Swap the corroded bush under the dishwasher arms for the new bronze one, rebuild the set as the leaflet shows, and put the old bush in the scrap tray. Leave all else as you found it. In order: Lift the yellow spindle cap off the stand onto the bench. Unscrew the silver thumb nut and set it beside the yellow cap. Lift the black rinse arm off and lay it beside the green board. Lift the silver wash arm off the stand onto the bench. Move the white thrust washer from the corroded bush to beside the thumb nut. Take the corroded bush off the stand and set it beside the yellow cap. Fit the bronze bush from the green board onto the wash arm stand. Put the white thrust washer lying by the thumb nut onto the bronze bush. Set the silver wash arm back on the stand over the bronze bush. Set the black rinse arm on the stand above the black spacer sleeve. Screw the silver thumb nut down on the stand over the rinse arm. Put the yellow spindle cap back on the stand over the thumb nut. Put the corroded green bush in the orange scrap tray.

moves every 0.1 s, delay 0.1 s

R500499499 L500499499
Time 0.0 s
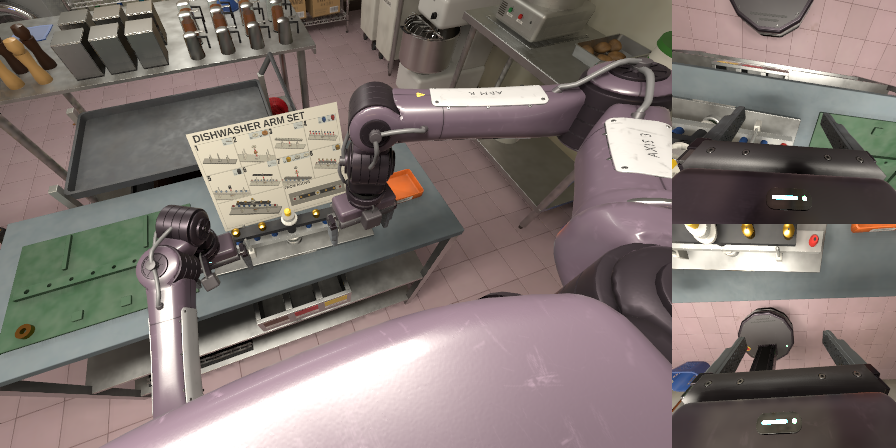C558 R514638333500600500592500539110e585556328 L436661318500600500408500461110e452624231

B504501495
B514504484
B524506472
R497501502 L497502502 B530507466
B527507469
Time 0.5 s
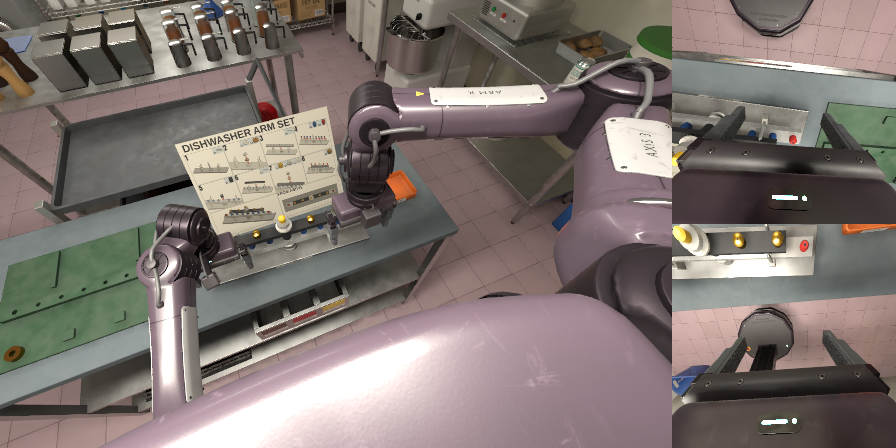C558 R513638335500600500592500539110e583556329 L436661319500600500408500461110e452624231

B517504480
hold
hold
hold
hold
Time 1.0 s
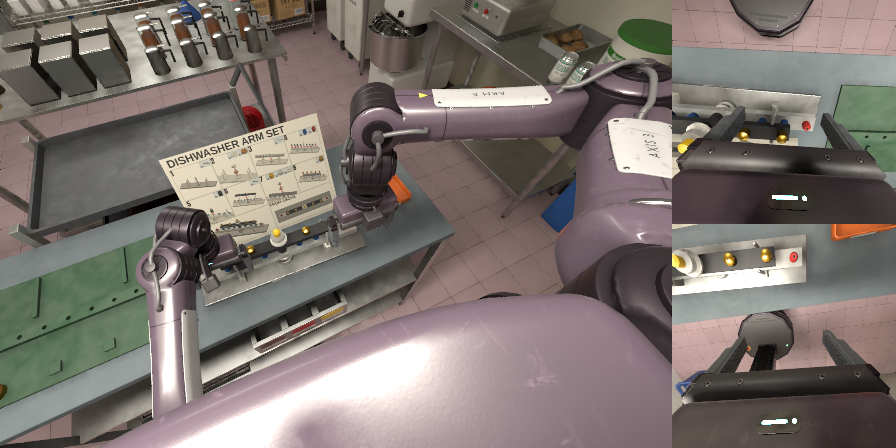C558 R514638333500600500592500539110e585556328 L436660317500600500408500461110e452624230

hold
hold
hold
L501498497
hold
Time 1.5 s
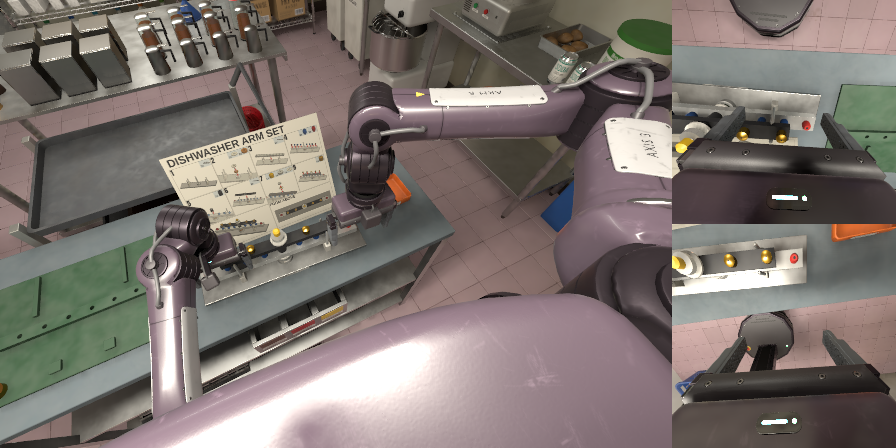C558 R514639333500600499592500539110e585556327 L436661317500600500408500461110e453624230

hold
R505495503500502500500e503493499
R512490509500504500500e510484496
R522483514500506500500e517478491 Le500500503
R529477517500508500500e520473487
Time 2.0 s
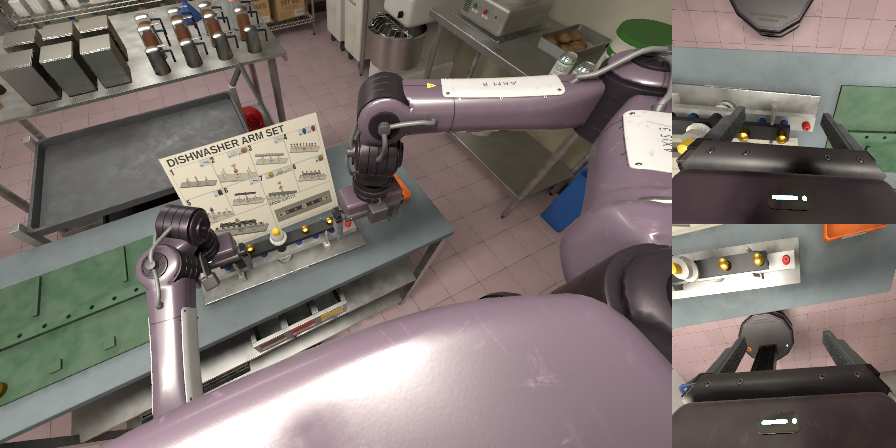C558 R518635336500600500594500535110e588552327 L436660318500600500408500461110e453623231

R533474519500508500500e522474484 Le498498502
R533475519500508500500e520477483
R532475519500509500500e517480483
R530476519500509499500e513482486
R523482513500507499500e508487490
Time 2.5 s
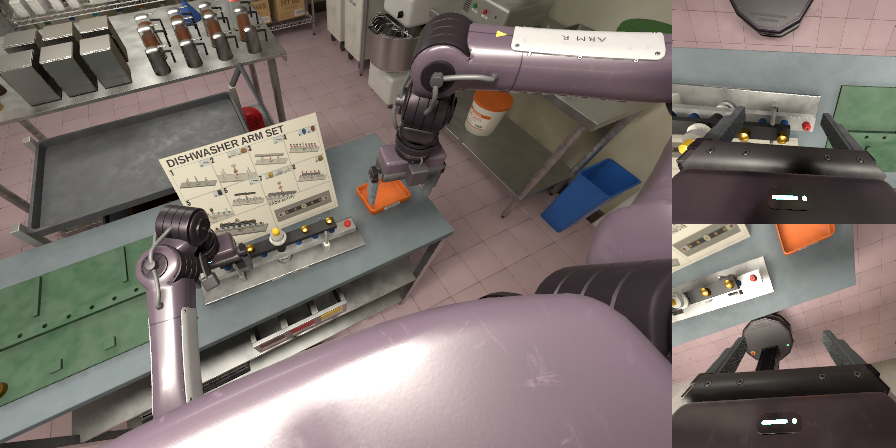C558 R536622348499600500598501519110e600539317 L436661318500600500408500461110e452624231

R515488508500504499500e504490494
R507493503e501494498
hold
R500499499
hold
hold
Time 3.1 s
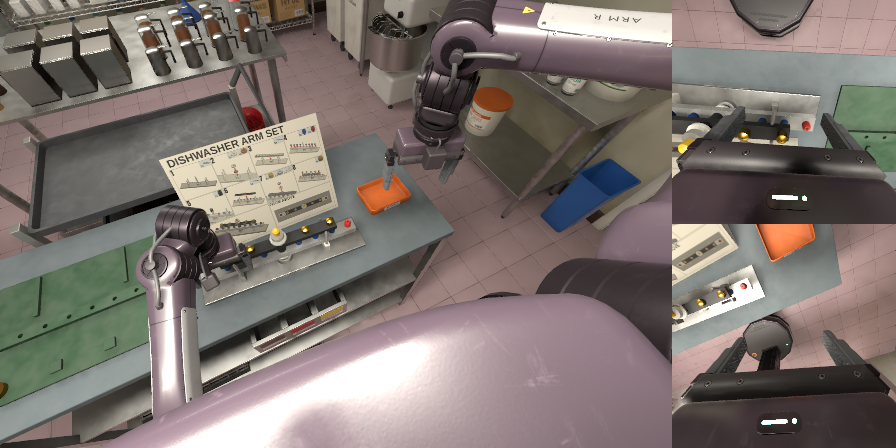C558 R542618351500600499599500514110e603535314 L436661318500600500408500461110e452624231

L500498502501501500500
R499499498 L502495509504505501500
L504489519507510502500
L507483530510514504500
L512478539513519505500
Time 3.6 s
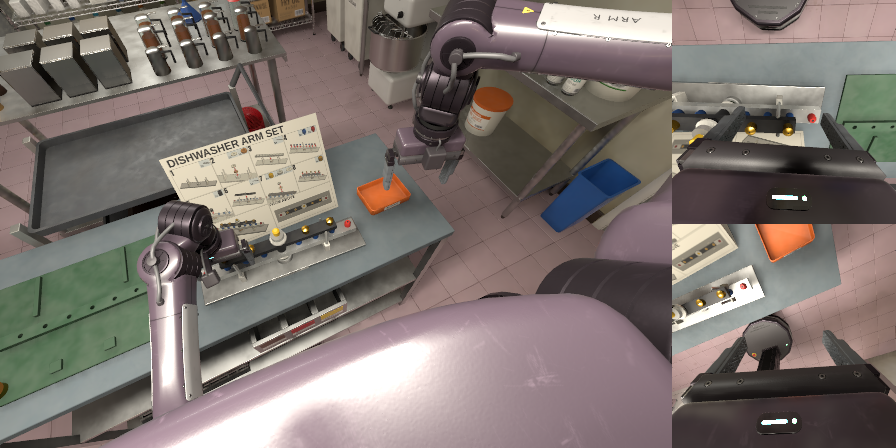C558 R542618351500600499599500514110e603535314 L437659322498600505405500469110e451623233

L517471546516525507500
L523464552519530509500
L529458554520534511500
L537452554521537513500
L545449550522541516500e482485529
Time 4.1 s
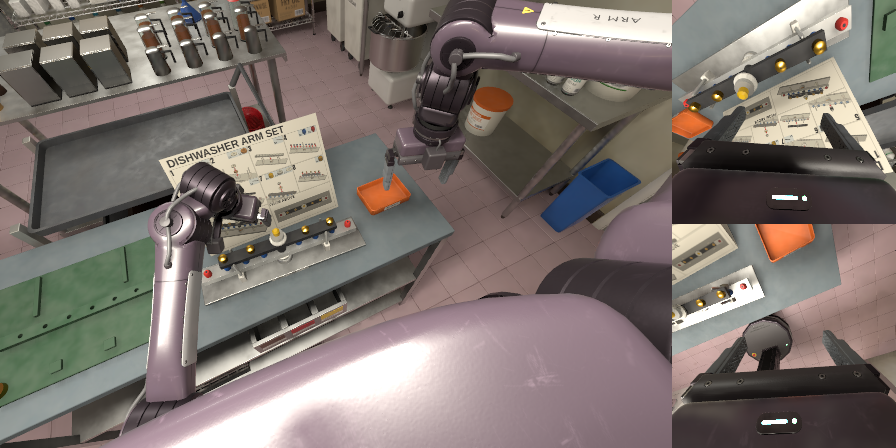C558 R542618351500600499599500514110e603535313 L448641349494592538402487518110e444619245

L552448544523545519500
L558449536523547521500
L561454526522548524500
L562463516521549526500
L558474505519549528500e479467530
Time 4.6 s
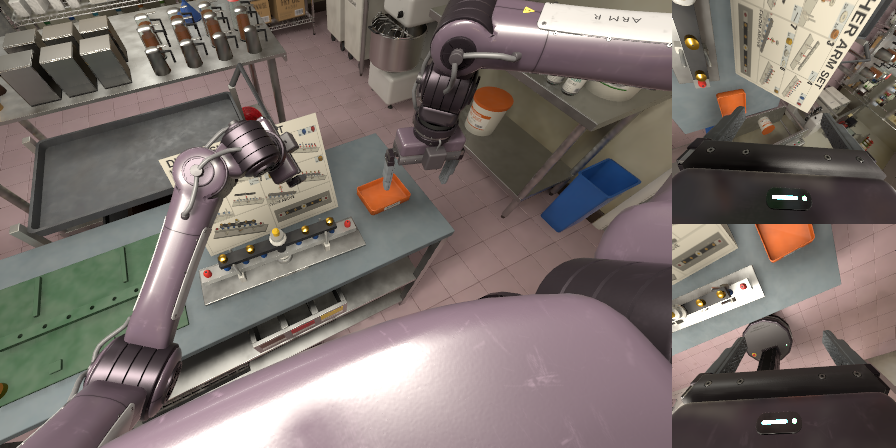C558 R542618351500600499599500514110e603535313 L478614373512570571459439567110e433608262

L551484496516549530500e479463529
L540496488514548531500e481460526
L528506484511546531500e482458522
L513514481508543530500e483457519
L497519480505540529500e484457516
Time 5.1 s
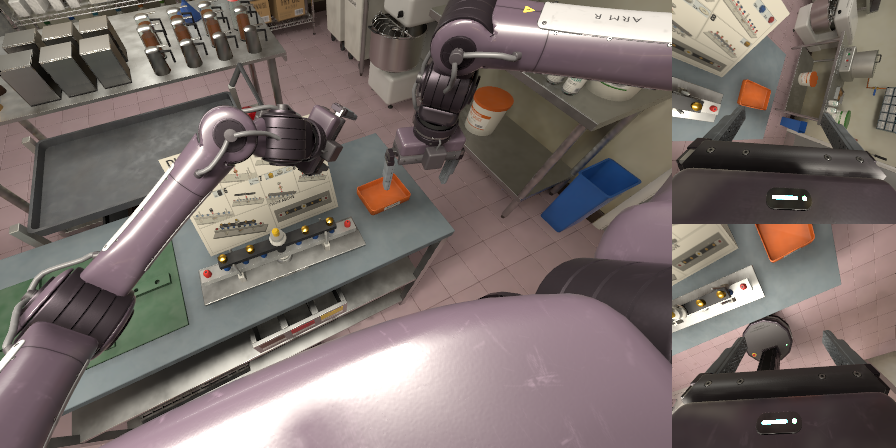C558 R542618351500600499599500514110e603535313 L503609371539565565557427539110e422588276

L483521480503536528500e486457513
L472519482500533526500e489457510
L463515483497529523500e491459507
L458511484496524520500e493462505
L455507486495520518500e495465503
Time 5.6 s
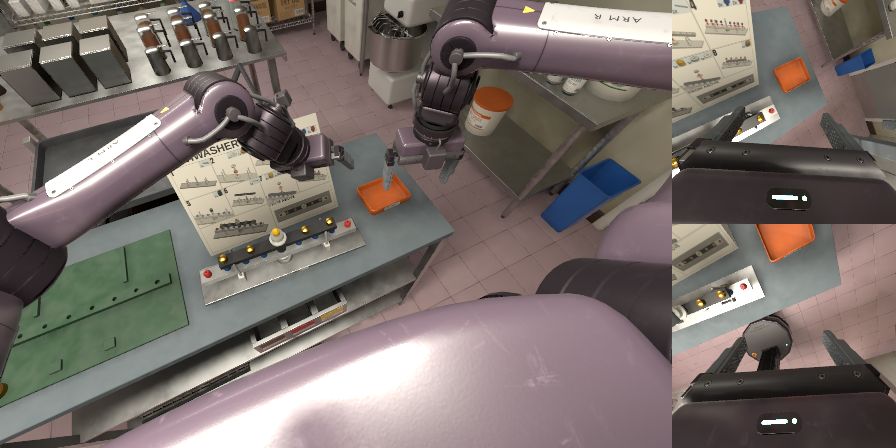C558 R542618351500600499599500514110e603535313 L493620361537584540593467483110e414565282

L455502488494517515500e497467502
Re498501502 L458498489494514513500e498471500
L463496490495511510500e498475499
L469495491496508508500e499481499
L475495492496506506500e501487500
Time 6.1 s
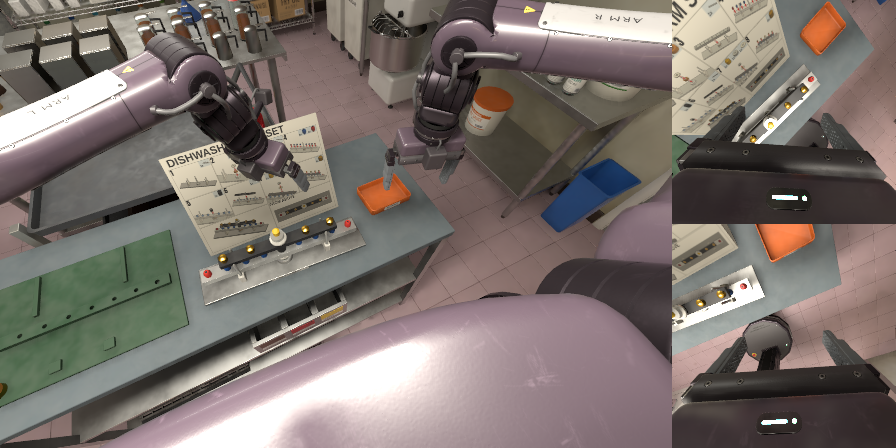C558 R542617351500600499599500514110e603535313 L470620355522595522589489456110e410547281

L482495494497504504500e502488500
L489498496
L496498498
hold
L500499498
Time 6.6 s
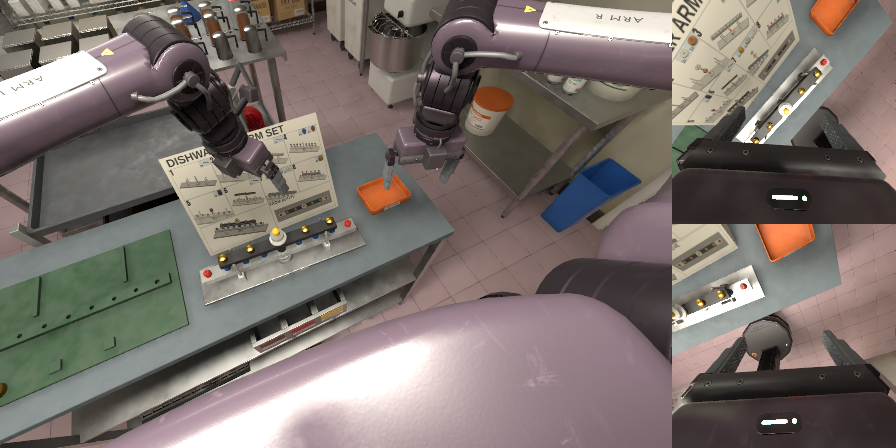C558 R542617351500600499599500514110e603536313 L462619353517597517587493451110e409542280

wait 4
L499499497
hold
hold
hold
R499501498 L500500498
R499506498e498505502 L500506498e504507502
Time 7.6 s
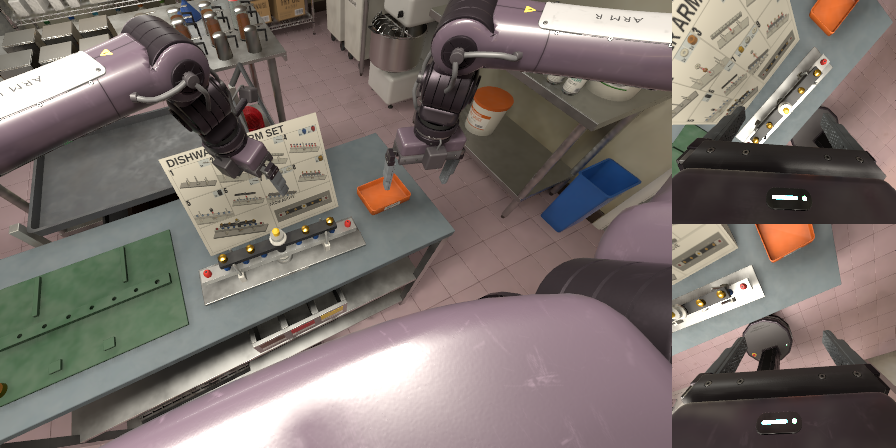C558 R542617351500600499599500514110e603535313 L462619353517597517587493451110e409542280

R500513499e498513501 L499514498e504516502
R500520499e498521501 L499521498e503523502
R499525499e498524502 L499524499500500500500e503525502
R499528499e498524502 L499527499e503526502
R500525498e498522502 L500526498e503525502
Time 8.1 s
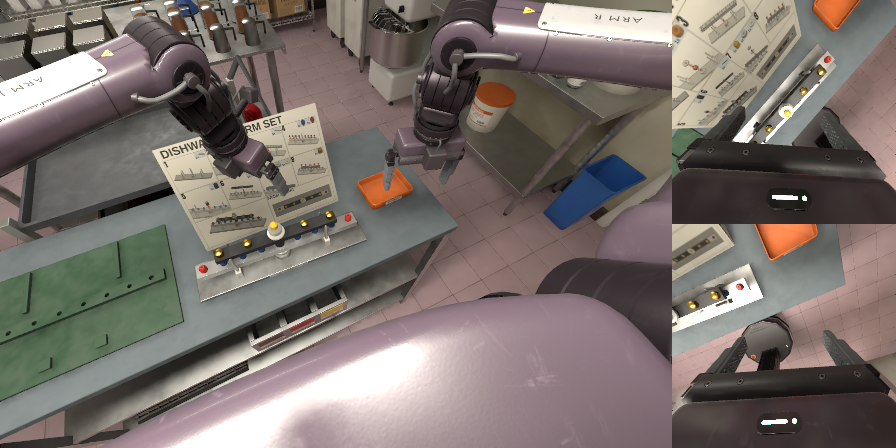C558 R542618351500600499599500514110e603535313 L462619353517597517587493451110e409542280

R500521498e499521501 L500523497e502524502
R499520498e498521502 L499520497e502523502
R499518498e498520502 L499518498e503520502
R499511499e499517501 L499512499e503516502
R500504499
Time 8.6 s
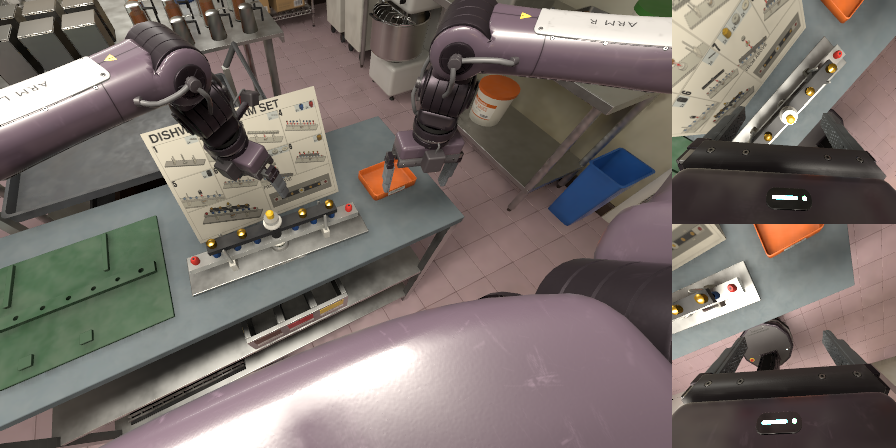C558 R542619351500600499599500514110e603536313 L462620353517597516587493451110e409543281

hold
L500499498
hold
hold
L500501497499504501460e505495502
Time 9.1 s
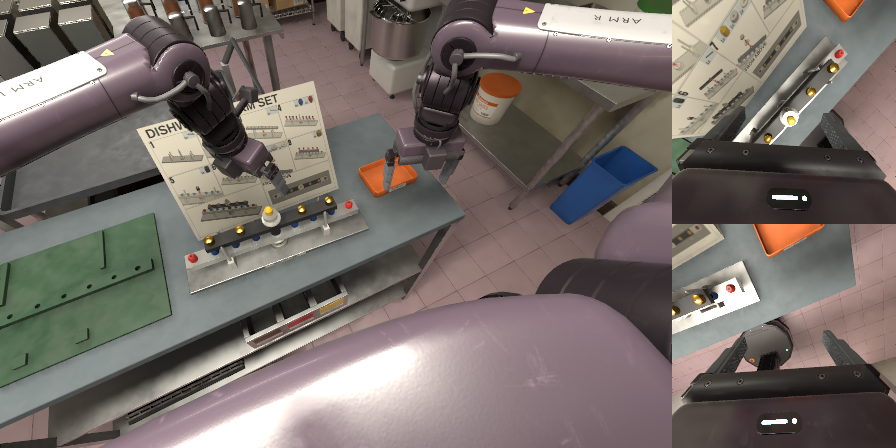C558 R542618351500600499599500514110e603536313 L462619353517597517587493451110e409543281

L500503495499508503460e508490503
L501503494499512504460e511492505
L501504492498516505500e514494507
R499499498 L500506491497517506500
L500506491497517506460
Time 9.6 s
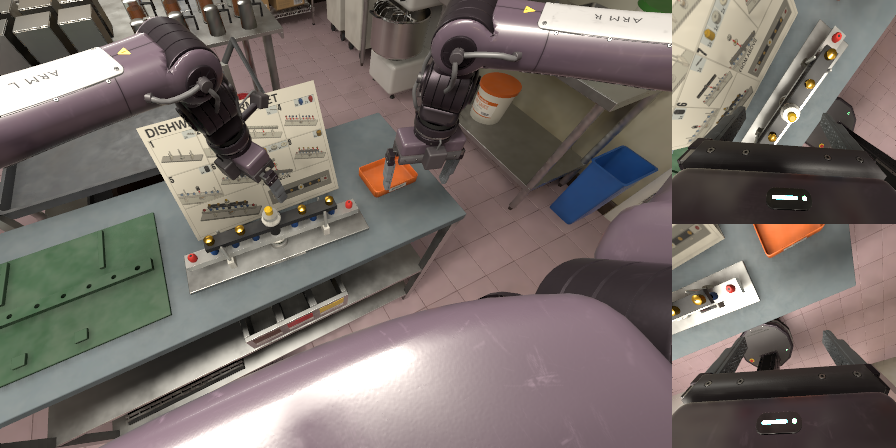C558 R542618351500600499599500514110e603536313 L462621351514598511577497436102e412538282

L500506492497518506460
L500505492498518506463e518491506
L500505491498517505500e518488505
L500505492497516505500
L500504494498513504500
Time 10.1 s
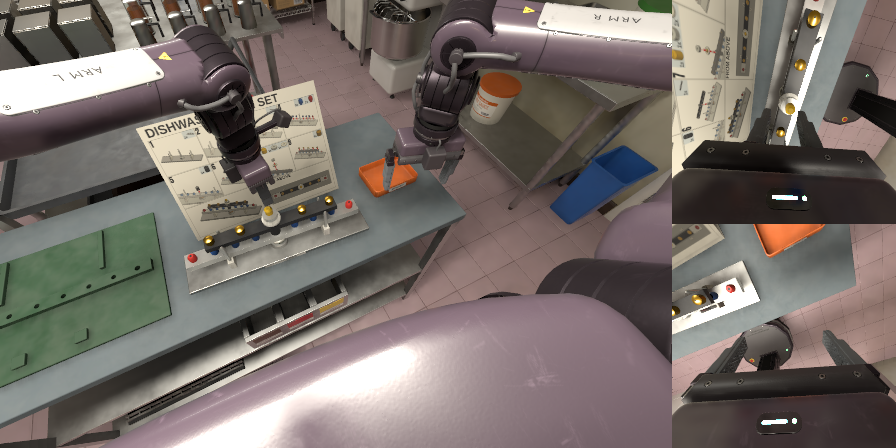C558 R542618351500600499599500514110e603535313 L462624347505600503551500414036e420534285

L500503495499509503500
hold
hold
L499499498500500500500
hold
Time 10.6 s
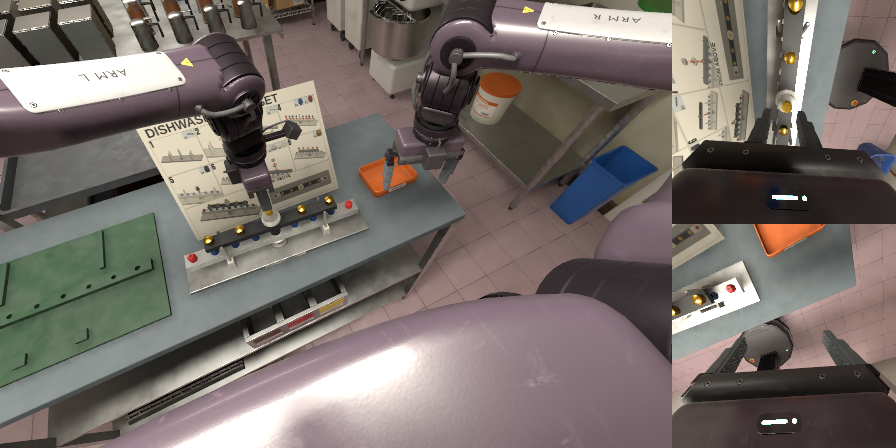C558 R542618351500600499599500514110e603535313 L462626346500600500538500407036e424533286

L500501498
L500509497
L500517495500499500500
L500519495
L500516497
L500509498
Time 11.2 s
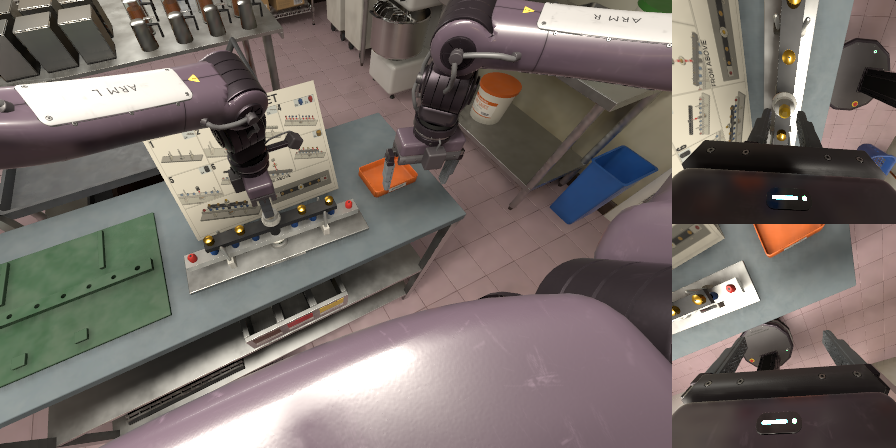C558 R542618351500600499599500514110e603535313 L463632345500600500539500408036e424536286

hold
hold
L500499498501500500464
hold
L499499499500500500500
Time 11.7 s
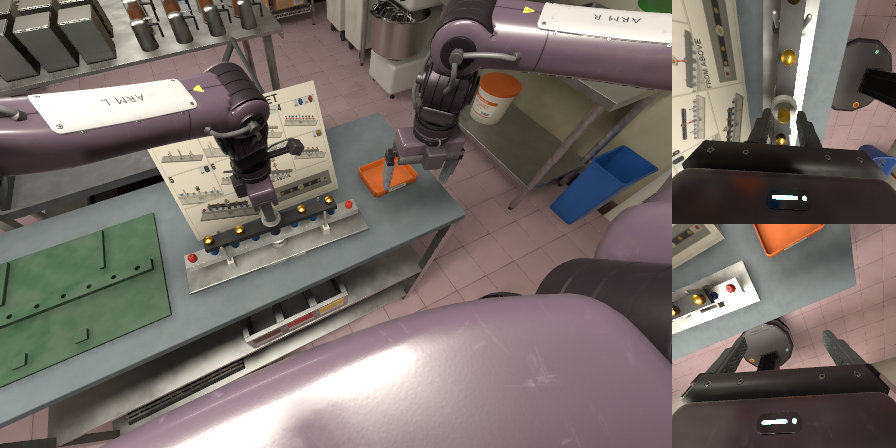C558 R542618351500600499599500514110e603535313 L463635345500600500539500408036e424537287

hold
hold
hold
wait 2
L500495498
L500491498
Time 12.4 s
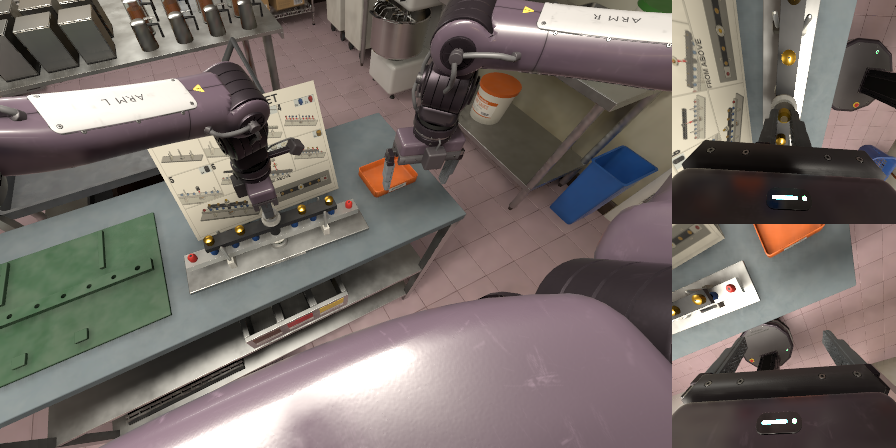C558 R542618351500600499599500514110e603535313 L463634345500600500539500408017e424537287

L499487498
L498488496
L491488489
L481490480
L472499470
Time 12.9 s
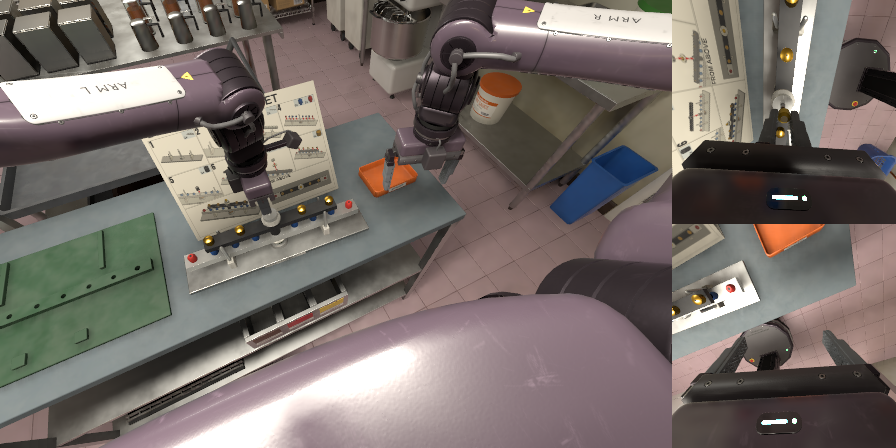C558 R542618351500600499599500514110e602535313 L461629343500600500539500408017e421534285

L467510463
L465516462
L466517463
L466517463
L466517462
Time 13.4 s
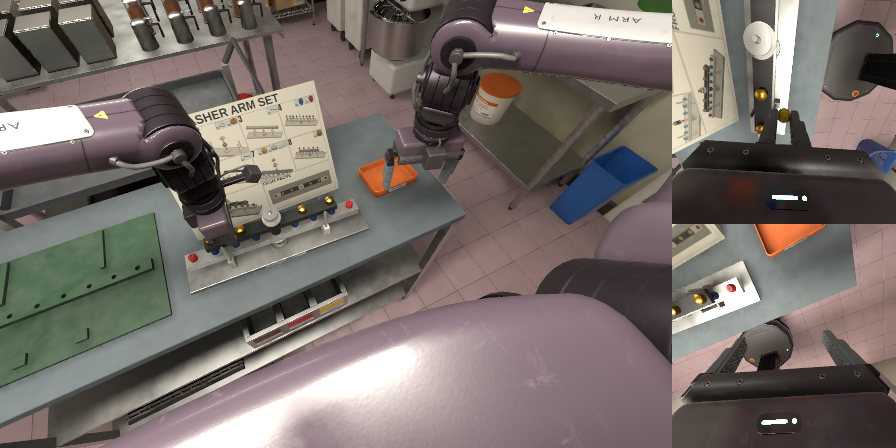C558 R542618351500600499599500514110e603535313 L444634325500600501539501408017e400534273

L467517462e474503472
L467518462
L467521464
L468524465e477517468
L469528467e478528466
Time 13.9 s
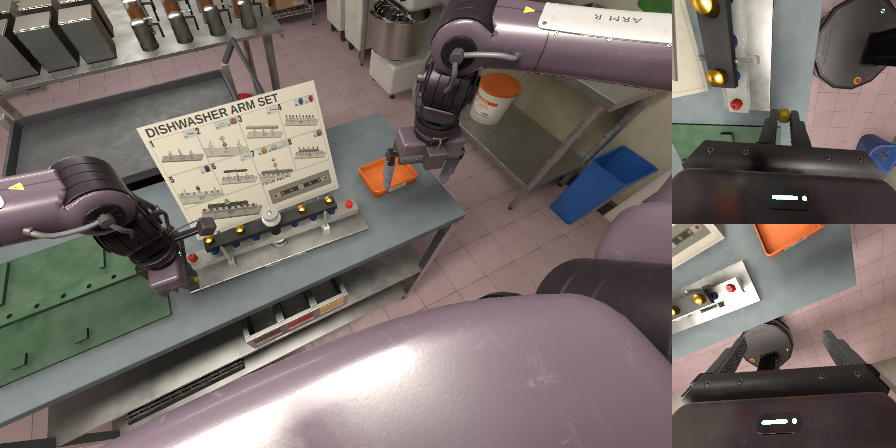C558 R542618351500600499599500514110e603536313 L426644305500600500539500408017e385537256

L472532470e483531469
L476538474e488529474
L483540480e495529484
L491535488
L497526496
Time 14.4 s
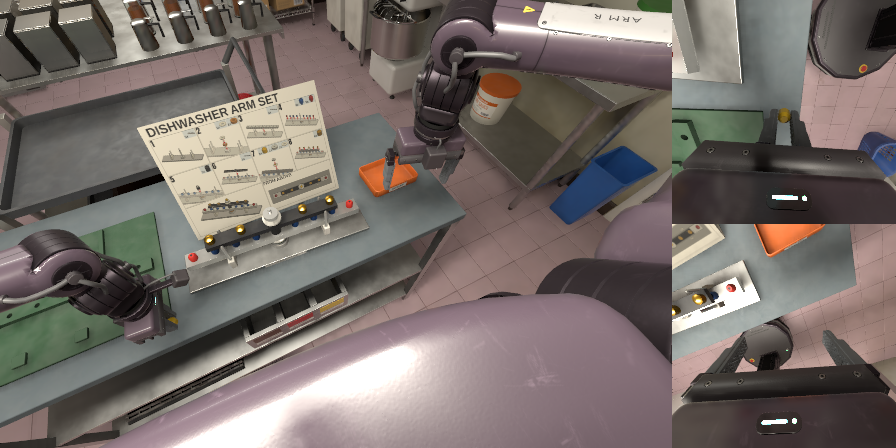C558 R542617351500600499599500514110e603535314 L412664290500600500539500408017e377552240

L500515499
L501506499500500500519
hold
L500501499
hold
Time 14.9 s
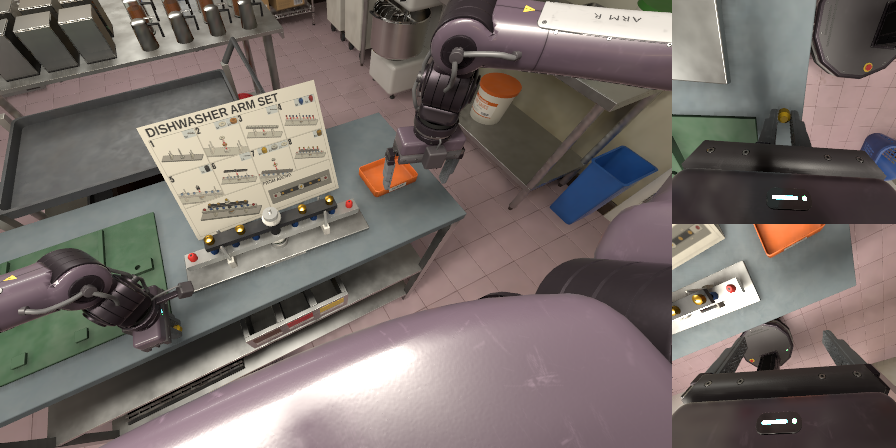C558 R542617351500600500599500514110e603535314 L411671289500600500539500408017e377556241

hold
hold
hold
hold
hold
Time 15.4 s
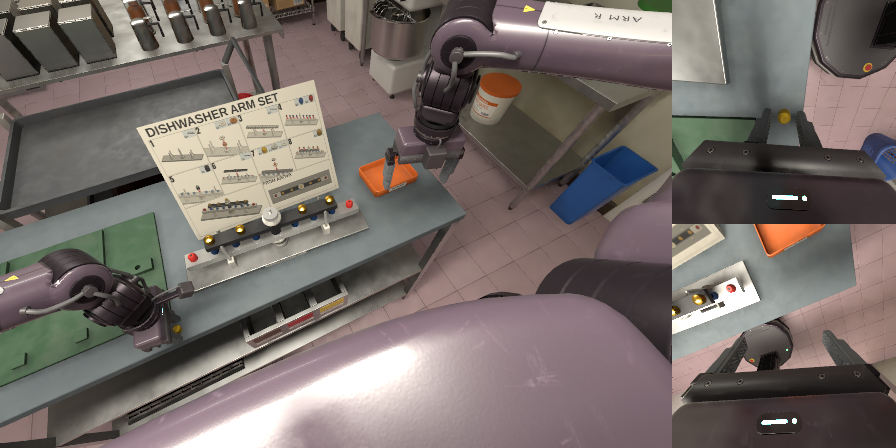C558 R542617351500600499599500514110e603535314 L411672289500600500539500408036e377556241

L500489499
L500476499
L502464501
L505455503500501500500
L510453508500502500500
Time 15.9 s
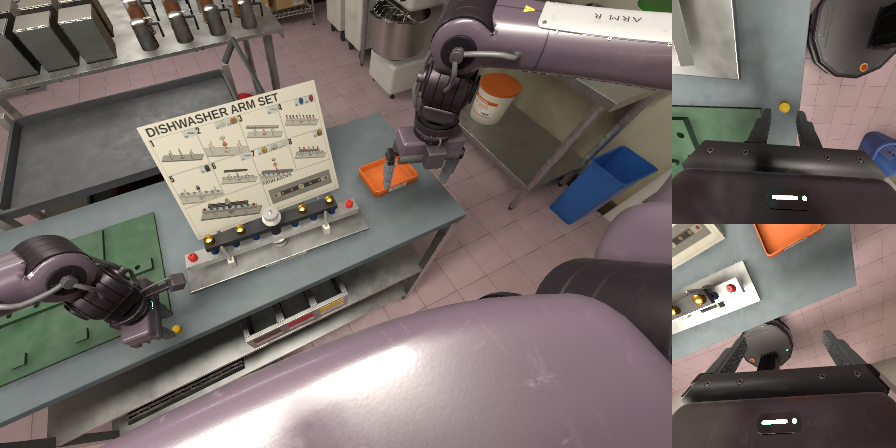C558 R542617351500600499599500514110e603535314 L412660289500600500538500408036e376552238

L515455514500503500510e505481513
L522463522500505500500e511482528
L528472530500506500500
L531481534499506500500
L533485535499507500500
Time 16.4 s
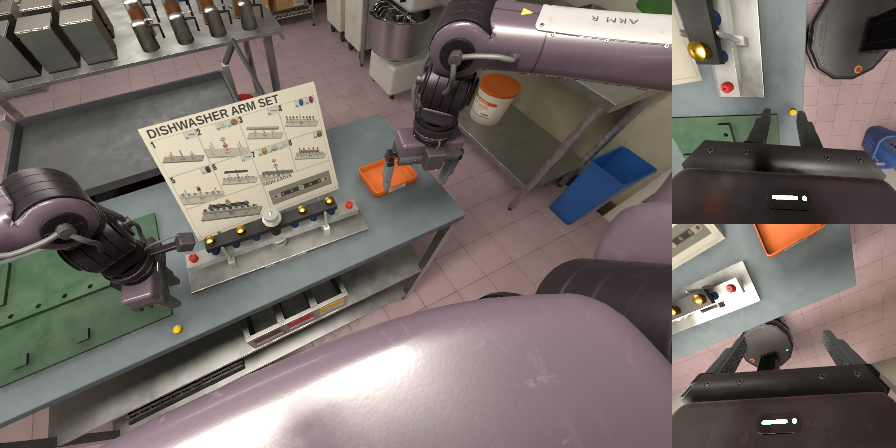C558 R542618352500600500599500514110e603536314 L423640302500600500531500405044e379544246

L534486535500508500500e528488542
L534487535501508500500e533482540
L534487535501507500500
L534486534500507500500
L533486534500507500500
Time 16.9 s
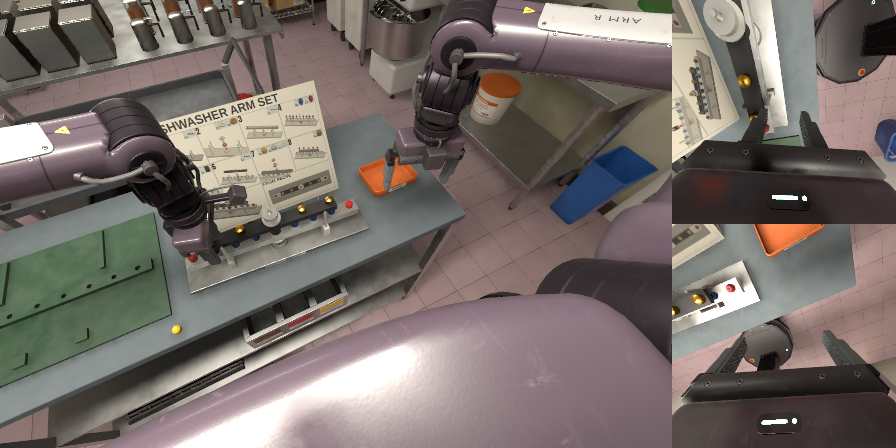C558 R542618351500600499599500514110e603536313 L442632322500600500517500401046e395536268

L533487535501507500500
L534492535501508500500
L533498533500508499500
L525513525500505499500
L515526516501503500500
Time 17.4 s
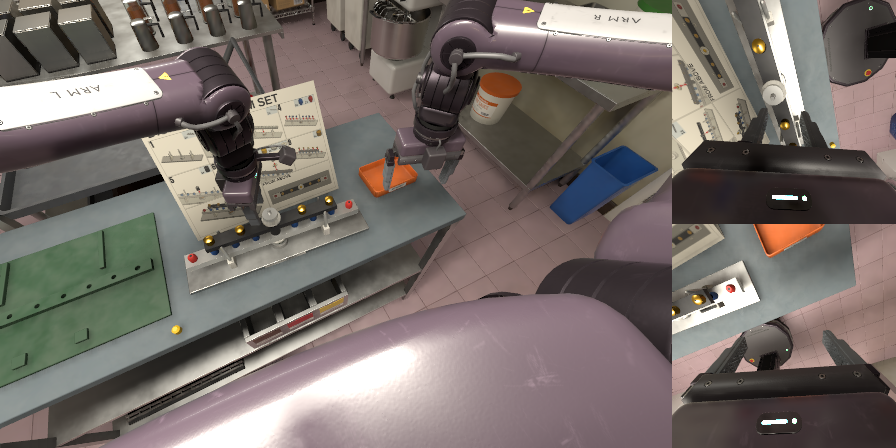C558 R542618351500600499599500514110e603535313 L460629341500600499502499400046e416536284

L506527507
L500520501
L498510498
hold
hold
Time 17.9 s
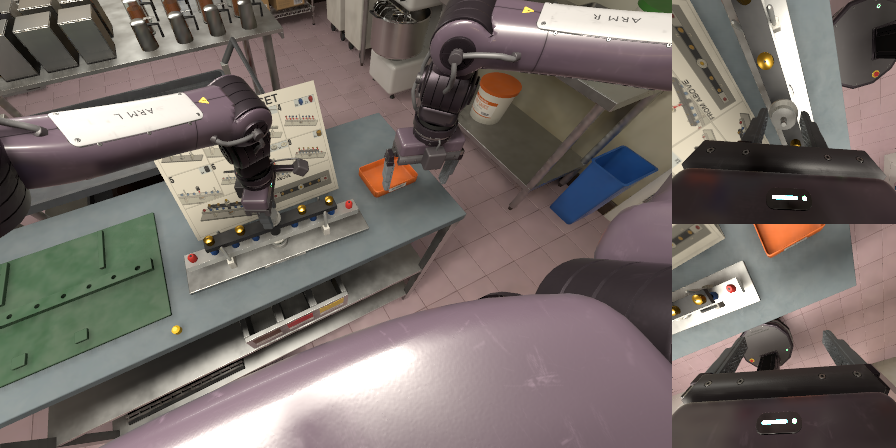C558 R542618351500600499599500514110e603535313 L463640345500600500501500400046e424542287

L500499499500500500460
L499500499500500500460
L499500498500500500460
L499499498500500500460
hold
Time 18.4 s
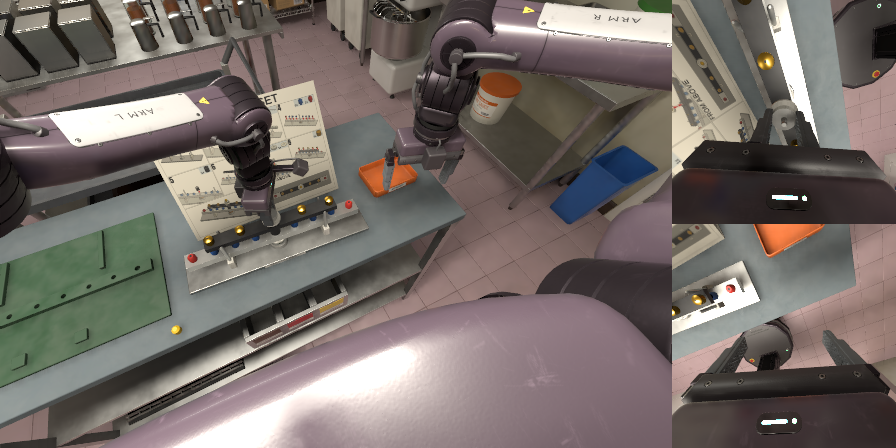C558 R542618351500600499599500514110e603535313 L463640345500600500501500400031e424543287

hold
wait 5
L499499498500479500500
L499499498500457500500
L499498498500450500500e500507501
L499498498500449500500e502502501
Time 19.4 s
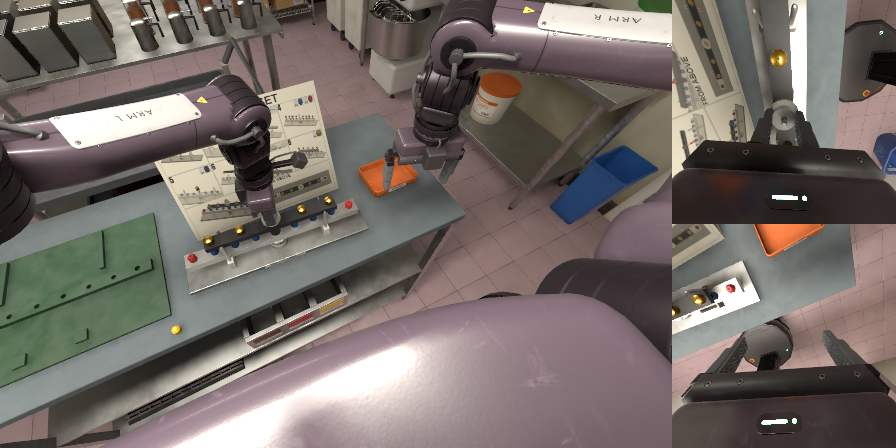C558 R542618351500600499599500514110e603535313 L463640345500600500532500405031e423545287

L499498498500449500500e504499501
L499498498500450500500
L499498499500450500500e502502501
L499498499500450500500e504496501
L498498499500450501500e506498502
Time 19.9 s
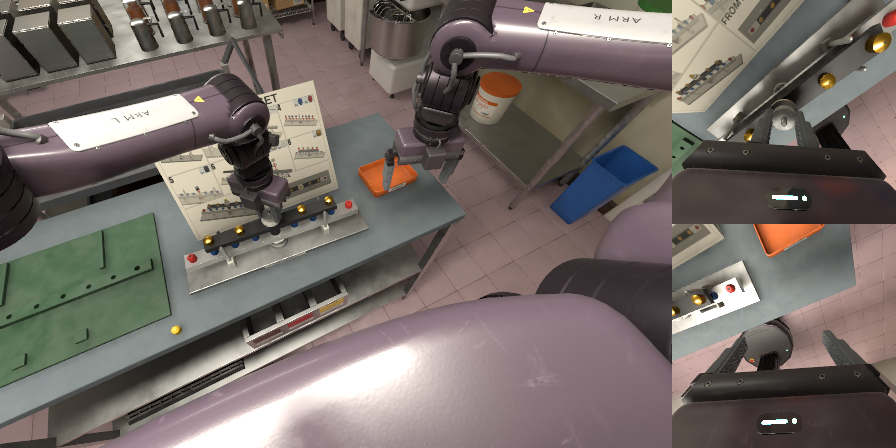C558 R542618351500600499599500514110e603535313 L463640345500600500596500473031e422546287

L498498499500450501500e504500502
L498498499500450500500e503499501
L498498498500450500500e502500501
L498498498500450501500e503499501
L498498498500450501500e503500501
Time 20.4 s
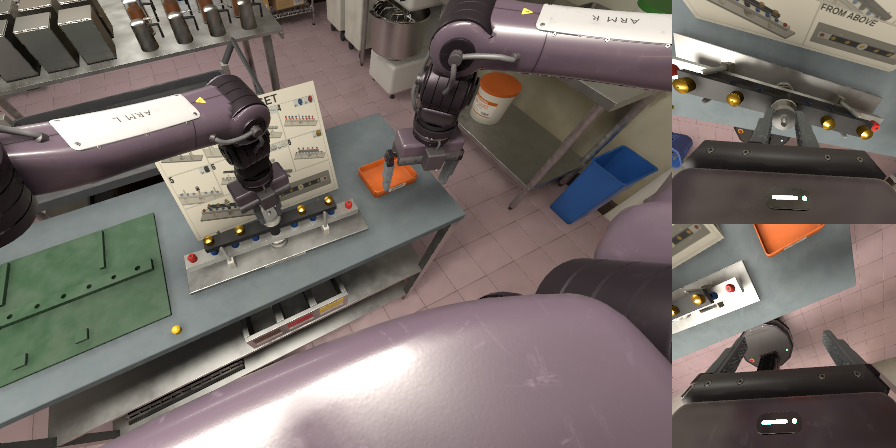C558 R542619351500600499599500514110e602536313 L463641345500600500577500564031e422546287

L498498498500450500500e504501501
L498498498500450500500e503500501
L498498498500450500500e503502501
L498498498500450500500e504501501
Re499497501 L498498498500450500500e504501502
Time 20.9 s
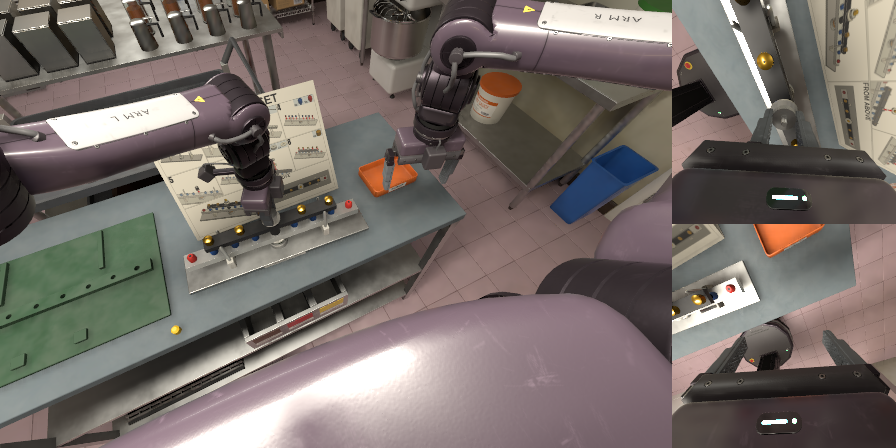C558 R542617351500600499599500514110e602535313 L463639345500600500491500600031e422545287

L498498498499450500500e504501502
L498499498500450500500e504499501
Re499501501 L498499498500450500500e504501502
L498499498499450500500e505501502
L498499498500450500500e502500501
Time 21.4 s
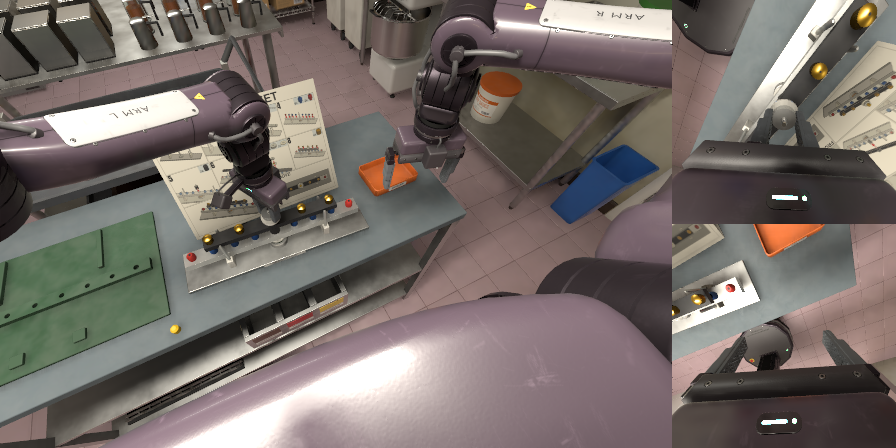C558 R542617351500600499599500514110e602535313 L463639345500600500413500549031e422544287

L498499498500450500500e503502501
L498499498500453500515
L498499498500467500500
L498499498500483500500
L498499498500493500500
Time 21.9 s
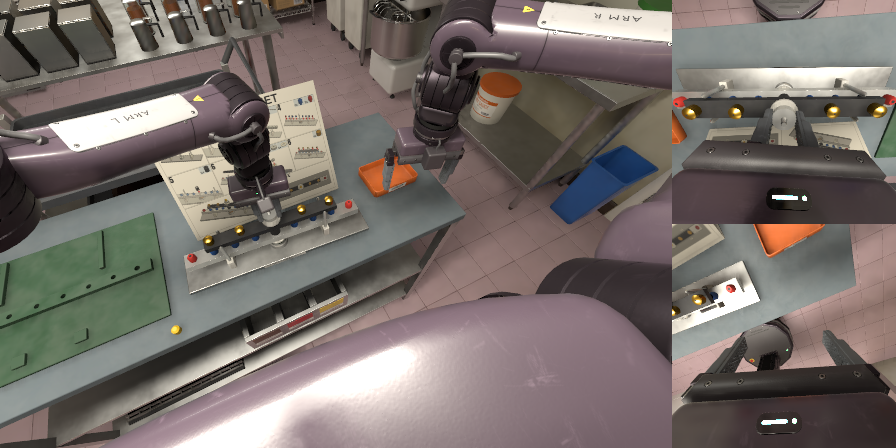C558 R542618351500600499599500514110e602535313 L463640345500600500406500467031e422547287

L500499498500503499500
L501499498500524500500e507491502
L500499498500544500500
L500499498500552500500
L500499498500554500500
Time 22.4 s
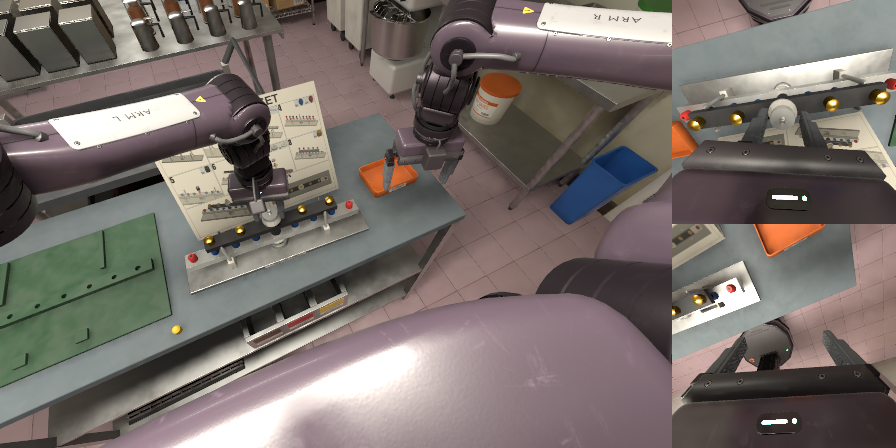C558 R542618351500600499599500514110e603535313 L463640345500600500400500495046e423545287

L499499498500554500500e509485501
L499499499500554500500
L500499499500554500500
L500499498500554500500
L499499498500554500500
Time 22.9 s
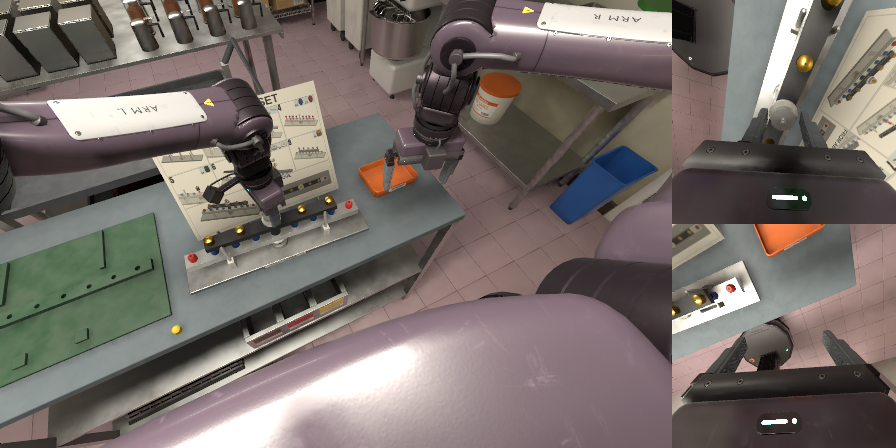C558 R542618351500600499599500514110e603535313 L463640345500600500446500584046e427537288

L499499498500554500500
L499499499500553500500e506498501
L500499499500553500500e501504501
L499500498500554499500e501503501
L499499498501554499500e500503501
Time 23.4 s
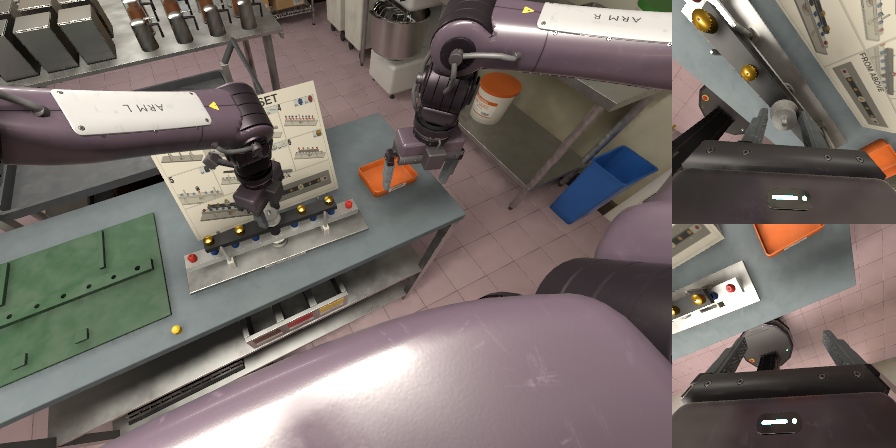C558 R542618351500600499599500514110e602535313 L463640345499600499545501589046e429533287

L500499499501554500500e502502501
L500499498500554500500e504500501
L500499498500554500500e503501501
L499499498500554500500e501503501
L499499498500554500500e501503501
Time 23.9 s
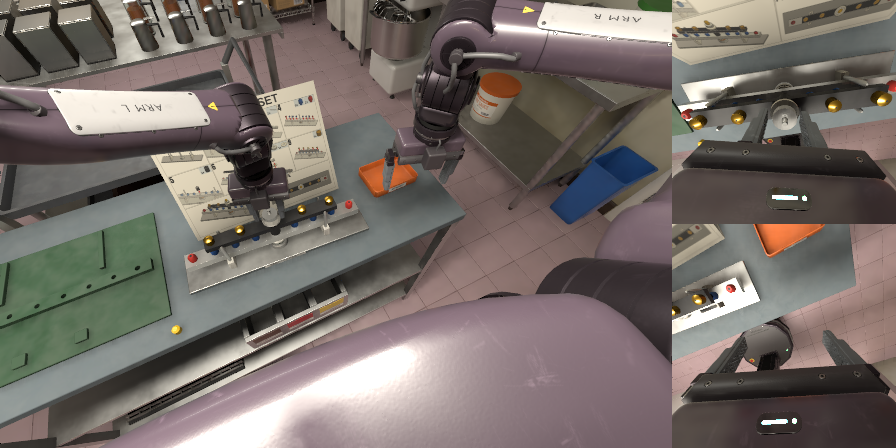C558 R542618351500600499599500514110e603535313 L463639345500600500600500506046e429532287

L499499499500554500500e503501501
L500500499500554500500e503502501
L500500498500553500500e502502501
L500499498500553499500e502501501
L499499498500554499500e502501501
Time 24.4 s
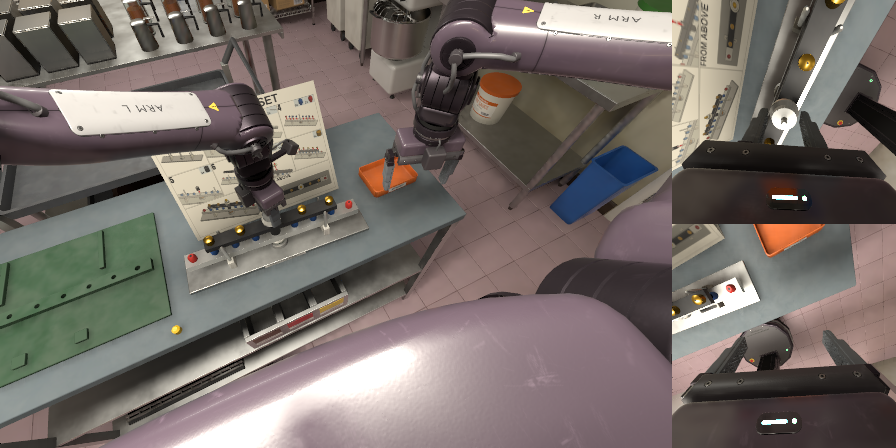C558 R542618351500600499599500514110e603535313 L463640345500600500556500417046e429533287

L499499498500554500500e502503501
L499499499500551500460e504501501
L499499499500535500460
L500498499500518500460
L500498498500507500500
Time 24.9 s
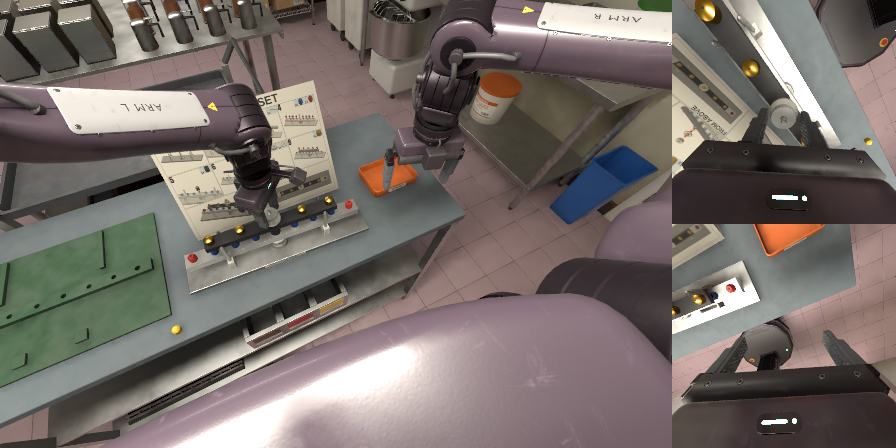C558 R542618351500600499599500514110e603535313 L463639345500600500468500405046e430531287

hold
L499499498500500500468
hold
hold
hold
L499499498500477500500
